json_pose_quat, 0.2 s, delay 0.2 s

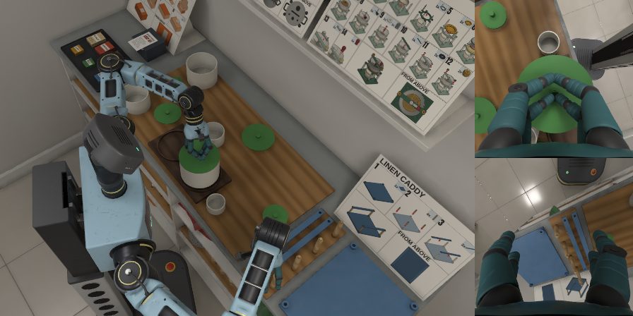R 420 -249 275, 0 0 -100, 0 100 0, 112, tips 19 -66 131, 19 66 131, -19 66 131, -19 -66 131. L 328 227 184, 3 -41 -91, -100 -7 0, 0, tips 19 5 129, 19 -4 130, -19 -7 130, -19 10 130. Base. Camera 189 -650 1492, 17 53 -83, 97 -25 4
{"right": {"position": [0.420, -0.249, 0.275], "rotation": [0.001, 0.000, -1.000, 0.001], "gripper": 0.112, "thumb": [0.019, -0.066, 0.131], "index": [0.019, 0.066, 0.131], "middle": [-0.019, 0.066, 0.131], "ring": [-0.019, -0.066, 0.131]}, "left": {"position": [0.328, 0.227, 0.184], "rotation": [0.141, 0.716, -0.667, 0.154], "gripper": 0.000, "thumb": [0.019, 0.005, 0.129], "index": [0.019, -0.004, 0.130], "middle": [-0.019, -0.007, 0.130], "ring": [-0.019, 0.010, 0.130]}, "base": [0.000, 0.000, 0.000]}

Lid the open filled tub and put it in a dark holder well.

{"left": {"position": [0.329, 0.228, 0.170], "rotation": [0.140, 0.716, -0.667, 0.153], "thumb": [0.019, -0.017, 0.115], "index": [0.019, 0.031, 0.101], "middle": [-0.019, 0.028, 0.104], "ring": [-0.019, -0.025, 0.105]}}
